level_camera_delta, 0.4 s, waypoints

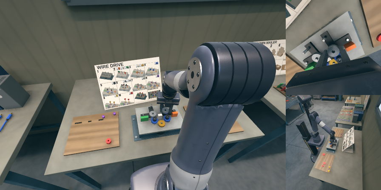R 129 558 423, 0 100 0, 100 0 -9, 39. Base. Head -10 46. Camera 677, 0 72 70, 100 0 0

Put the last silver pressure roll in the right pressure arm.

R499516500500500500490 B500500500
